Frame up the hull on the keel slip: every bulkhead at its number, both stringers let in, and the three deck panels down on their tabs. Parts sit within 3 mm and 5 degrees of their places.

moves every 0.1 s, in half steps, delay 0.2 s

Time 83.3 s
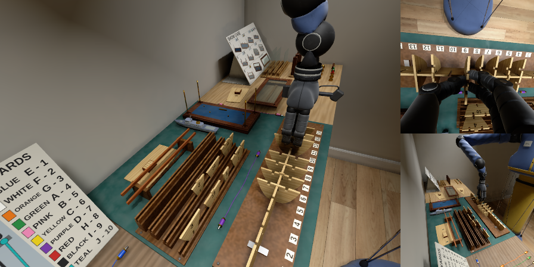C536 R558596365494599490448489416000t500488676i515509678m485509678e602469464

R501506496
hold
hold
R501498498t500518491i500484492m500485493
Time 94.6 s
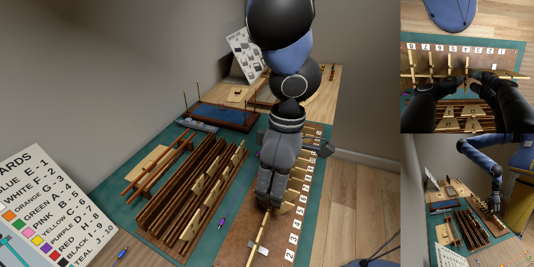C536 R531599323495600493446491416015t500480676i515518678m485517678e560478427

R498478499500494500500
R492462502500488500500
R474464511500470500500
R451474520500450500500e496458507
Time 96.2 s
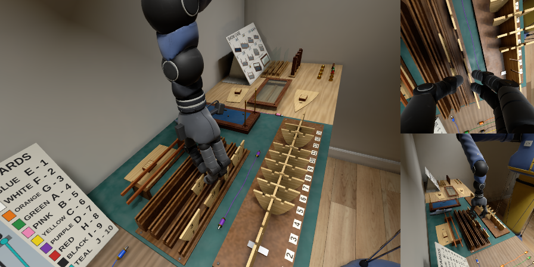C536 R492593338507599492566489425016t500480676i515518678m485518678e549457418

R483528506500472502500e485510475
R494522501500486502500
R501514498
hold
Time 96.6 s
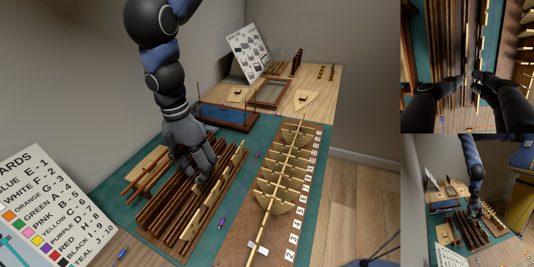C536 R485598341509599494583489446016t500480676i515518678m485518678e545455411

hold
hold
R503512497
R503528497
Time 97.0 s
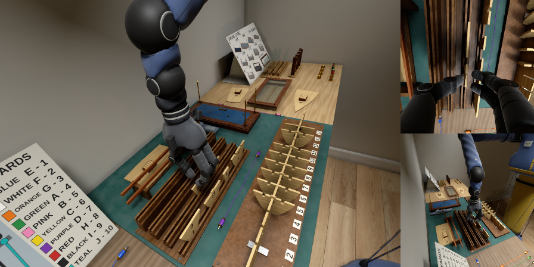C536 R485599341509599494584489447016t500480676i515518678m485518678e545457410

R504532499
R504524499
R503512497
hold
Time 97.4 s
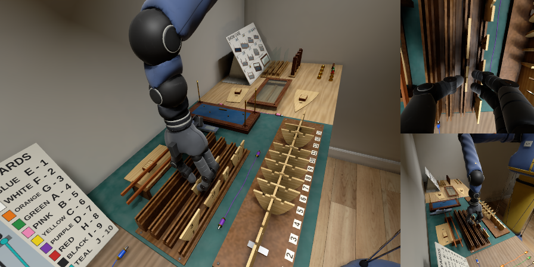C536 R485604341509599494584489447016t500480676i515518678m485518678e544460409

R501496498
hold
Rt500503500i500496500m500496500
hold
Rt500503500i500495500m500496500
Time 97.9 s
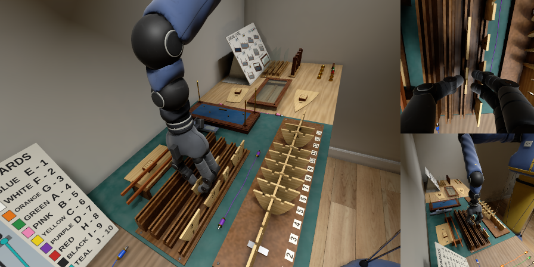C536 R486606341509599494584489447015t500481676i515518678m485518678e544461409

Rt500503501i500495500m500495500
Rt500503501i500495500
Rt500504500i500495500m500495500
Rt500505500i500495500m500495500
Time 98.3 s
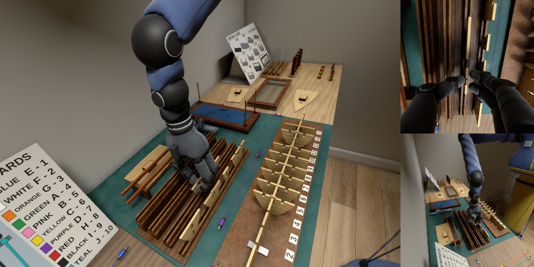C536 R486606341509599494584489447007t500484676i515513678m485513678e544461409

Rt500501500i500499500m500495500
Rt500509496i500493497m500494497
Rt500519490i500486493m500487493
R501496498t500527485i500480490m500482490
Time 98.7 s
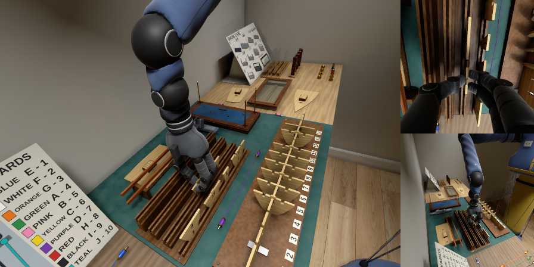C536 R486606341509599494584489447002t500485677i515510679m485510679e544461409

R501478498t500525486
R501456498500502502500i500480490m500481491
R501436498500516502500t500524487
R505428497500534500500
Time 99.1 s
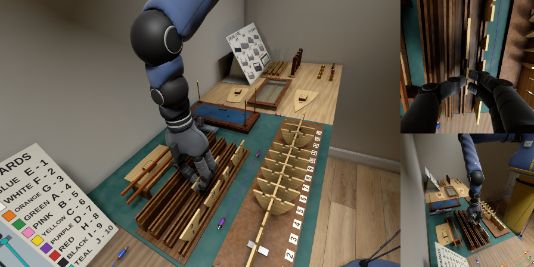C536 R485601341508599494584490446000t500488676i515509678m485509677e545459411

R510426489500548498500
R520434481500554498500e512486524
R534458465501558498500
R548480451500560500500
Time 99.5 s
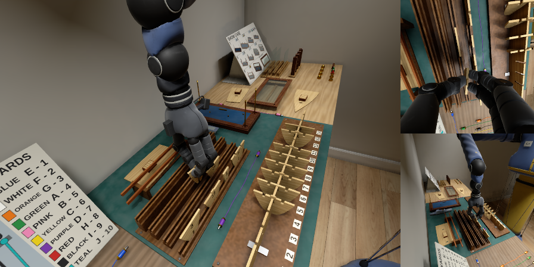C536 R487588339506599492567490426000t500488676i515509678m485509677e548455416

R555494441500558500500
R556496443500558500500
R555500441500558498500e504534501
R555500441500560498500e501534496
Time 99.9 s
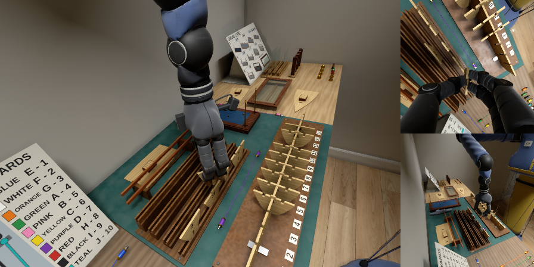C536 R497584330502600491530490405000t500488676i515509678m485509677e551457420

R555498441500560500500e500534494
R555498441500558500500e497532488
R552498446500556500500e497532488
R549500449500552498500e494530483
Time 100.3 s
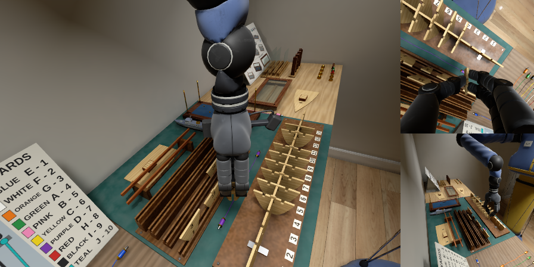C536 R508584318498600490487490401000t500488676i515509678m485509677e551464420

R543502456500546498500e494526483
R534506463500536500500
R524512473500522500500
R515514484
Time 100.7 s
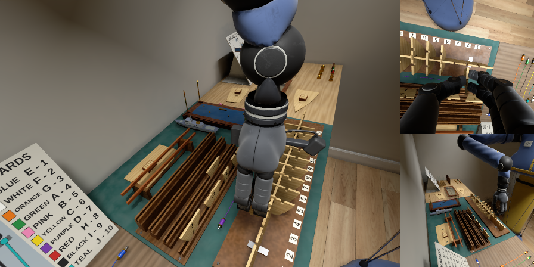C536 R519585307495599491450490414000t500488676i515509678m485509677e549471414

R506510492
R503502497
hold
hold
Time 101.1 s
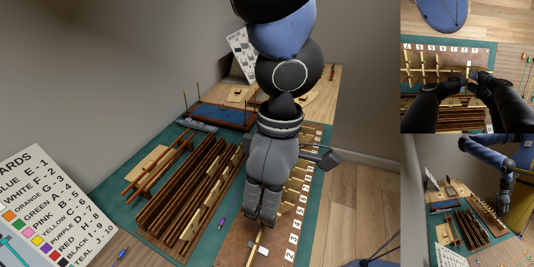C536 R520588306494599491447490416000t500488676i515509678m485509677e549473413

R501500498
R501504498498502500500
R501516498
R504526499
R503530497
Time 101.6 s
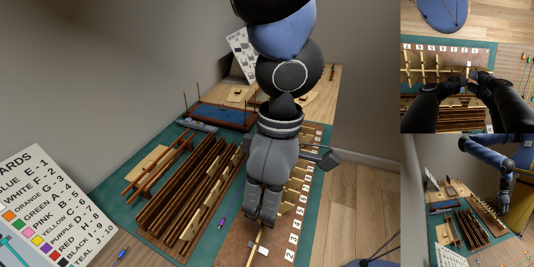C536 R520588306494599491447489416000t500488676i515509678m485509677e549474414

R501526498
R501516498
hold
hold
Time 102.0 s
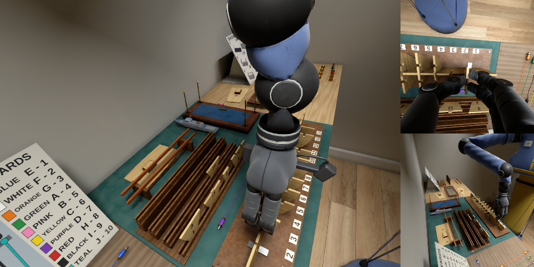C536 R521594306494599490446489416000t500488676i515509678m485509677e550478413

hold
R499500496
R499502496
R501506496
R501512498500500502500
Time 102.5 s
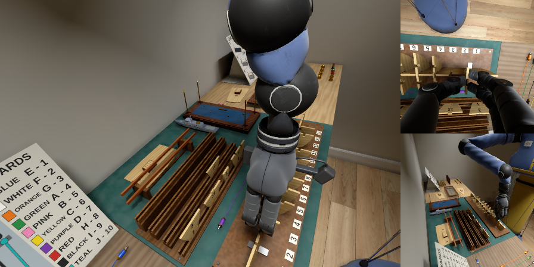C536 R521595306494599490446489416000t500488676i515509678m485509677e551479413

R501516498
R501518498e502508500
R501512498
hold
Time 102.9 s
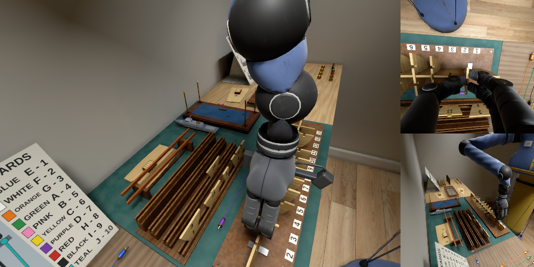C536 R521598306494599491446489416000t500488676i515509678m485509677e551481413

Rt500523489i500479490
hold
Rt500518492i500484493m500485493
Rt500506497i500494498m500495498
Rt500499500i500501500m500501500
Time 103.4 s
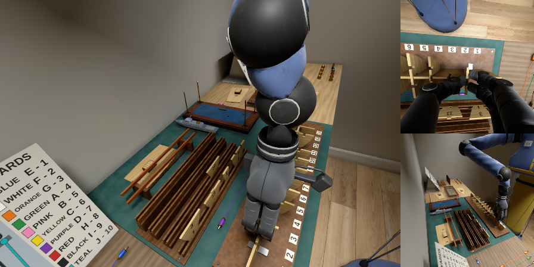C536 R521599306494599491446489416000t500488676i515509678m485509677e551481413

Rt500498500i500502500m500502500
Rt500497500i500503500m500503500
Rt500496500i500504500m500504500
Rt500492501i500507500m500507500
Rt500491501m500505500
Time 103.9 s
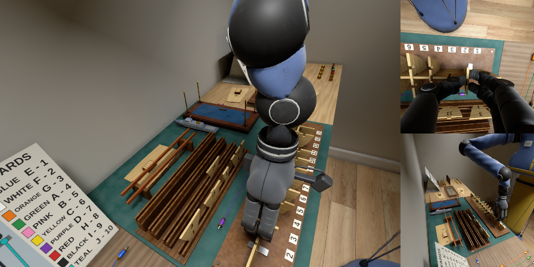C536 R521599306494599490446488416004t500486675i515512678m485513678e551481413

Rt500490502i500504500
Rt500491502
R501498498t500492502
R502482500500498500500t500493503
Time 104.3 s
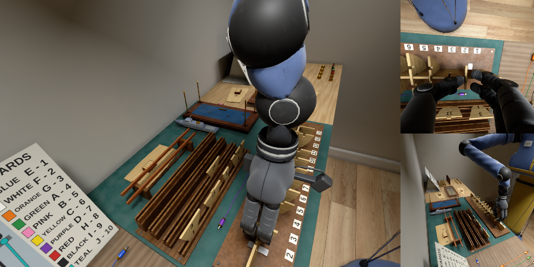C536 R520599305493599490446488416014t500481675i515518678m485518678e551481413

R499466504500492500500
R488460526500474500500t500502501
R479468547500456500500t500506499
R470482563500446500500
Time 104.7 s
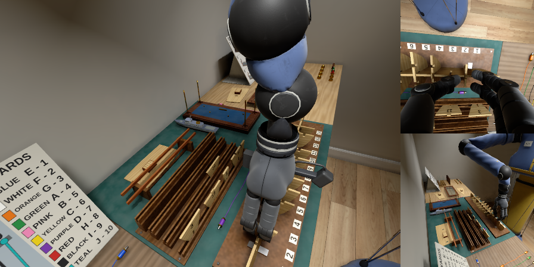C536 R520596306494599490449488415023t500473678i515519678m485518678e551479414

R468492570502442500500t500504499e518460539
R467498572502442500500e517462535
R464496571500444500500e516462531
R468500572500444500500
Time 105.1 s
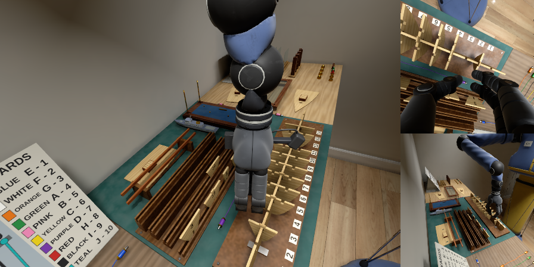C536 R515592318498599489483489402017t500479677i515519678m485518678e554471422

R467498572502442500500
R467498574502442500500
R467496572500444500500
R468498572500444500500
